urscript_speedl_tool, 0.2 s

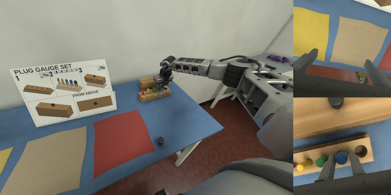R 94 415 550, -11 96 27, 93 0 37, 32. L -502 248 114, 0 100 0, 94 0 34, 110. Base. Head -20 43. Camera 1336, 0 68 73, 100 0 0

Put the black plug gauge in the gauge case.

speedl(in_tool([0.014, -0.008, -0.053, 0.00, 0.00, 0.00]), a=5) # right
rq_move(181) # right
speedl(in_tool([0.000, 0.000, 0.000, 0.00, 0.00, 0.00]), a=5) # left
rq_move(0) # left
set_base([0.000, 0.000, 0.00])
set_head([0.00, 0.00])
